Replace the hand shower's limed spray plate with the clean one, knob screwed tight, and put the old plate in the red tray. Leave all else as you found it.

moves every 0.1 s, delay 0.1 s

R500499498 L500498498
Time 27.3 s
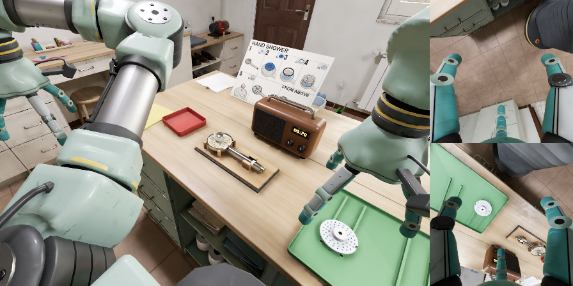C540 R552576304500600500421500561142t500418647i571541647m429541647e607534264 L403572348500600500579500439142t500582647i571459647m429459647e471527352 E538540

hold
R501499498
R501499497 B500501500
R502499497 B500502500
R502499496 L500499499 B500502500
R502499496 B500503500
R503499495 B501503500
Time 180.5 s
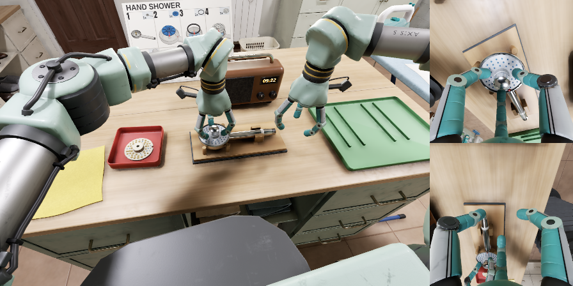C551 R557605352500600500465500406063t500461646i534520646m466520647e615540312 L500616357500600500466500594044t500530647i526485646m474485647e447550310 E485550

L499499498500425500500
L499499499500425500500
L500499498500425500500
L499499498500425500500
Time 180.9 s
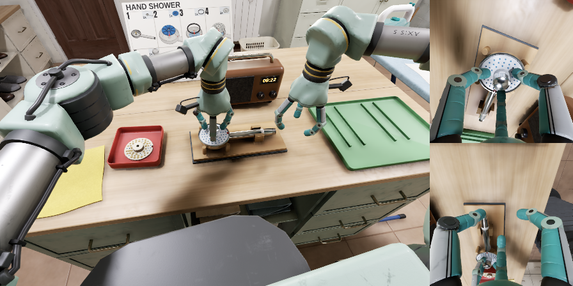C551 R557605352500600500465500406063t500461646i534520646m466520647e615540312 L500616357500600500410500543044t500530647i526485646m474485647e447553310 E485550

L499498498500425500500
L499498498500425500500
L499499499500425500500
L499499499500428500500
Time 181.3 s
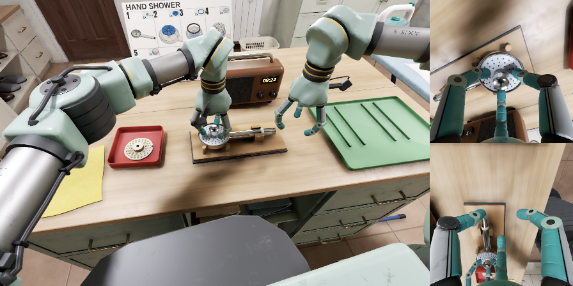C551 R557604352500600500465500406063t500461646i534520646m466520647e615540312 L500615357500600500405500468044t500530647i526485646m474485647e447556310 E485550

L499499499500446500500
hold
hold
L500498498500495500500
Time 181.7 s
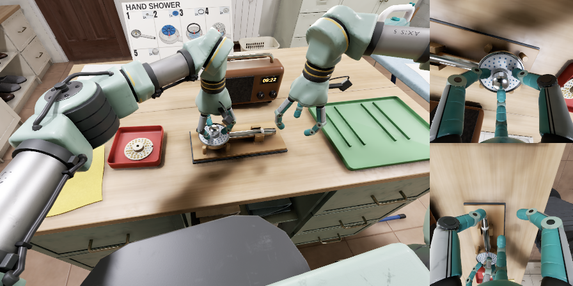C551 R557604352500600500465500406063t500461646i534520646m466520647e615540312 L500616357500600500442500418044t500530647i526485646m474485647e447559310 E485550

hold
hold
hold
Lt500494499i497502500m504503499
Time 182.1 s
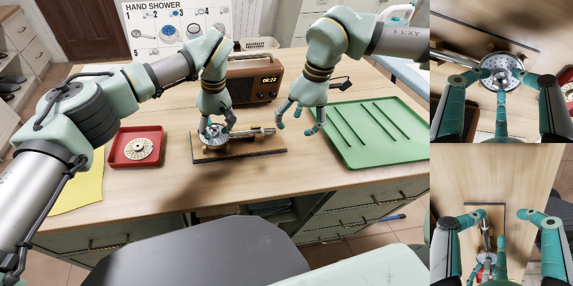C551 R557604352500600500465500406063t500461646i534520646m466520647e615540312 L500615357500600500446500416044t500530647i526485646m474485647e447559310 E485550

Li496502500m505503499
Lt500494500i496502500m505503500
Lt500495500i496502500m504502500
Lt500496500i496502500m504502500
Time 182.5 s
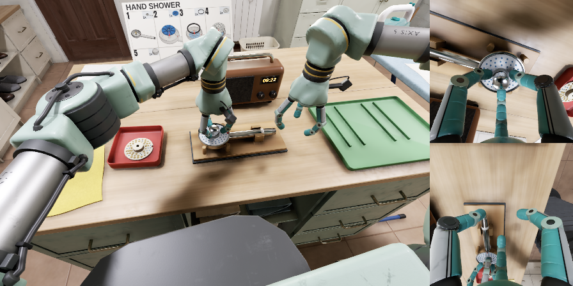C551 R557604352500600500465500406063t500461646i534520646m466520647e615540312 L500615357500600500446500416034t500524647i522487646m479488646e447559310 E485550

Lt500495500i496502500m504502500
Lt500499500i496502500m504502500
Li496503500m501501500
Lt500496498i497502498m504502498
Lt500490496i491506495m510506495
